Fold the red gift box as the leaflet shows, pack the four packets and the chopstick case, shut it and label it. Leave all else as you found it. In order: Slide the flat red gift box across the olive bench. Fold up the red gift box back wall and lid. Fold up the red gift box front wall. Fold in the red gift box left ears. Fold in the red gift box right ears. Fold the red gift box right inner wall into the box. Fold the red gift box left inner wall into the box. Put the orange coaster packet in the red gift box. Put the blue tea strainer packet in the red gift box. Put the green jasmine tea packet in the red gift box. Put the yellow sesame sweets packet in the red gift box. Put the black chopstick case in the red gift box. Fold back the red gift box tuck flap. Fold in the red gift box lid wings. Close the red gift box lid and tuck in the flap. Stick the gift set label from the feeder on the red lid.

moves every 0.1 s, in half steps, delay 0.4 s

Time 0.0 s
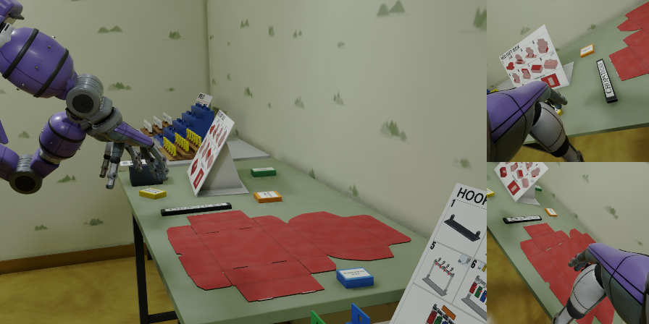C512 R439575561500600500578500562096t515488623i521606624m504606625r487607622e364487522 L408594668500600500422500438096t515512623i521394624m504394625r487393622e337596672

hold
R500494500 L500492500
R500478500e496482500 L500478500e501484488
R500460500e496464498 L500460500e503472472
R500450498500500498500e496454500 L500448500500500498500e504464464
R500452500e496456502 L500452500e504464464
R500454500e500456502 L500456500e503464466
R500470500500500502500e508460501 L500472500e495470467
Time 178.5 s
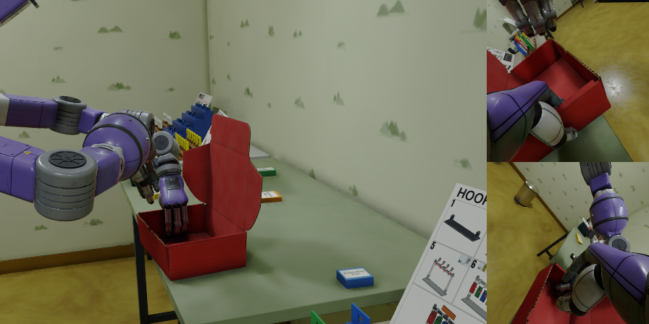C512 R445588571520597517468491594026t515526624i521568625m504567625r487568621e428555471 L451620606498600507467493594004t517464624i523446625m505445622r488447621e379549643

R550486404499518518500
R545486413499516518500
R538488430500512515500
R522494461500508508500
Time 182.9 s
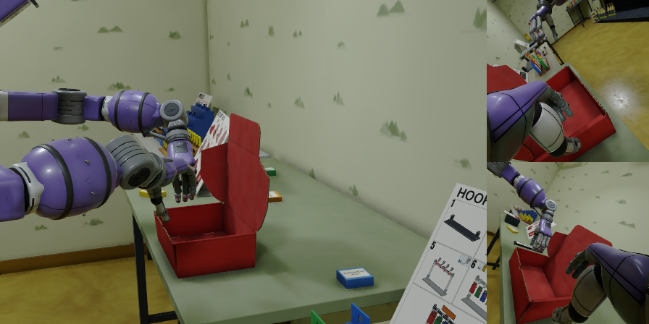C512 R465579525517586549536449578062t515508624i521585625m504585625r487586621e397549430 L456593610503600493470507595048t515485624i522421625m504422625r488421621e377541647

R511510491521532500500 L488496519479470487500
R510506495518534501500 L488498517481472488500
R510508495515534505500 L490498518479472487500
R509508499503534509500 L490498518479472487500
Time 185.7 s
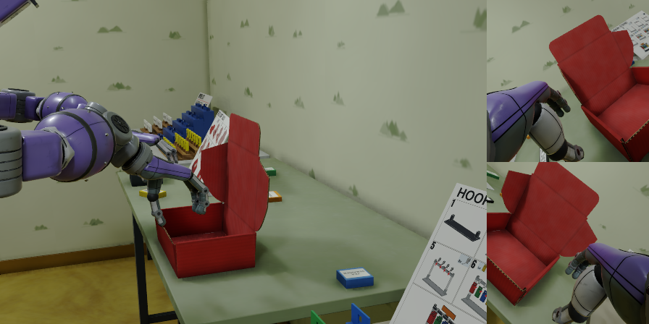C512 R467585529516598508586482548062t515508624i521585625m504585625r487586621e413538441 L443585621529595495404529496062t515492624i521414625m504415625r488414621e343542663

hold
hold
hold
L520516477500494508500t500493500i500506500m500506500r500506500
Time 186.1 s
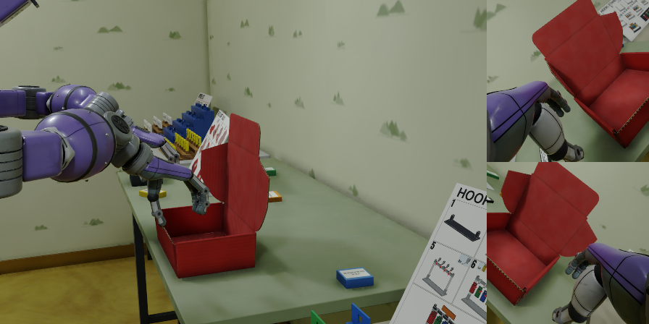C512 R467585529516598508586482548062t515508624i521585625m504585625r487586621e413539441 L443586619517599500402517498062t515492624i521414625m504415625r488414621e348541662

L539534455499488516500t500487500i500512500m500511500r500511500
L551546442500484521500t500487500i500512500m500512500r500512500
L549548442498482520500t500498500i500504500m500504500r500506500
L534550456498486514500t500492499i500504500m500502500r500505500
L519546479500492506500t500501500i500502500m500502500r500502500
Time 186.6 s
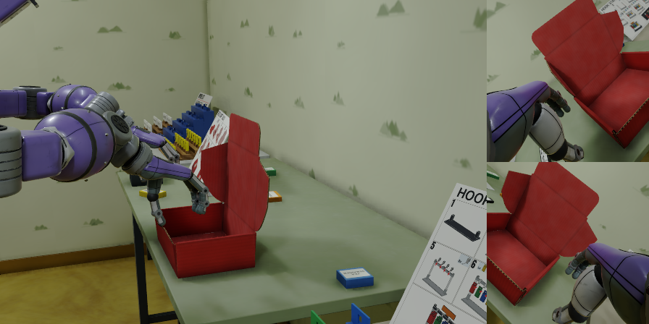C512 R466585529516598508586482548062t515508624i521585625m504585625r487586621e413539441 L445588616513599500401513495056t515488624i521417625m504418625r488417621e356543659

L508530494501498502500t500497500i500505500m500504500r500503500
Lt500494499i500504499m500502499
Lt502479495i500511497m500506498
Lt500501500i500500501m499500500
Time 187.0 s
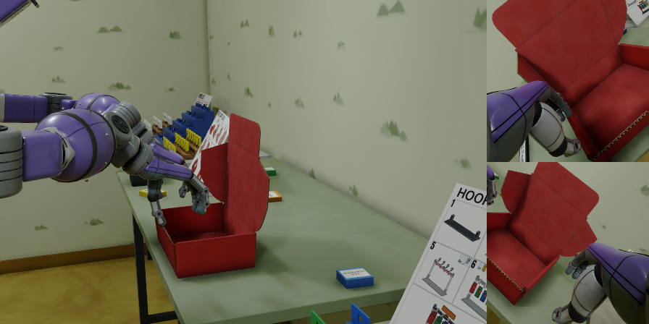C512 R467586529516598508586482548062t515508624i521585625m504585625r487586621e413539441 L453599606501600500401501484037t515478624i521427625m504426625r488427622e371548650

L500500500t500495499i500504500m500503500
L499504504500510500500t499510503i500495502m500499502
L496510505500520500500m500499501
L496512505500516500500
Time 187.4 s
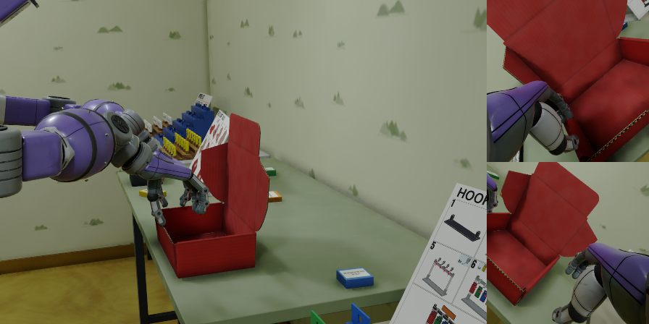C512 R466585529516598509586482548062t515508624i521585625m504585625r487586621e413538441 L454601605500600500401500484018t516466622i521435624m504431624r488429621e371549650

L499512502
L500518500t499503500
L499522502
L498528501
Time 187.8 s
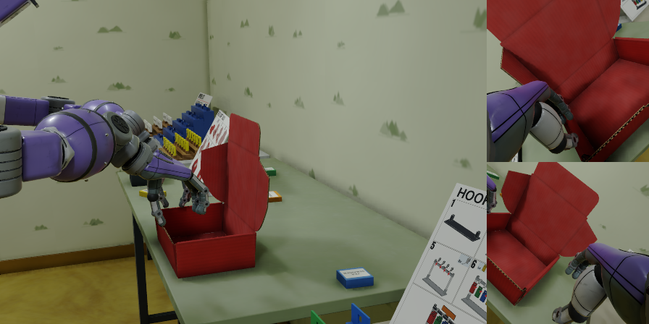C512 R467585529516598509586482548062t515508624i521585625m504585625r487586621e413538441 L454602606500600500400500492029t515474624i521431626m504431625r488429621e369549651

L498532501
L497532503t499502501
hold
Lm501498501
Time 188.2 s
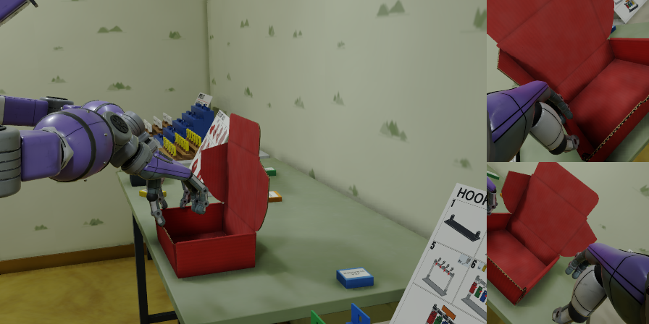C512 R466585528516598509586482548062t515508624i521585625m504585625r487586621e413538441 L454603606501600500400501494030t515475624i521430626m504431625r488429621e369549651

Lt499503502
R507502498499502502500t500498500i500502500m500502500r500502500 L497528503t499506502i500497500m501494501r500497500
R523508478499508504500t500492500i500507500m500507500r500507500 L498512501t499514501i500491499m501487500r500491500
R543514455498514508500t500489500i500511500m500511500r500511500 L493492502500500500500t500522500i500486499m500483500r500487500
R557522430497518511500 L479470502t500531499i500483500m500479500r500485500e483478516
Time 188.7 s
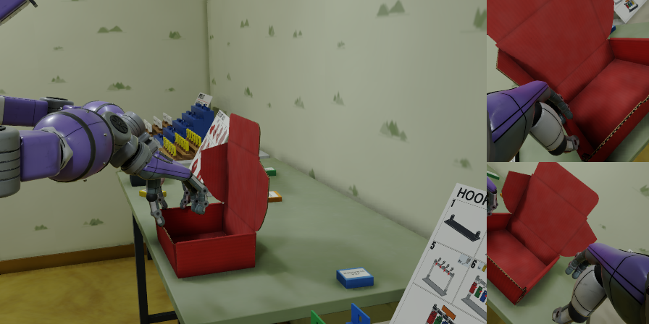C512 R466585528516598509586482548062t515508624i521585625m504585625r487586621e413539441 L454603606501600500400501494030t515476624i521430626m504431625r488429621e370549651

R562526414497522511500i500504500 L464454508t500525498i500482500m500479499r500483500e470470524
R563528410495522511500 L455460532500498500500t500515499i500483500m499484500r500485500
R559526416495522511500e500494500 L459472561500496500500t500507500m499489500r500487500
R558524426495520511500 L466482586500494500500r500491500
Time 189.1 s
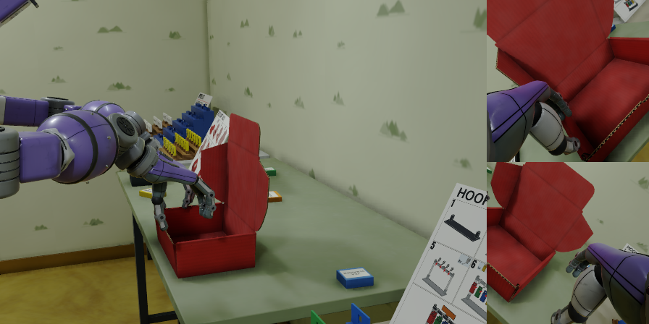C512 R472588522512599506590486542079t515500624i521594625m504594625r487594622e411539440 L453601606499600500400499494057t515490625i521419625m505417625r488419622e368547652

R552518439495518509500 L472488598500492500500i500496499m500498500r500494500
R529512465 L484494600499492502500i500497500
R510504488500504500500 L499498598499492502500
R502500499500502500500 L513504602500492500500
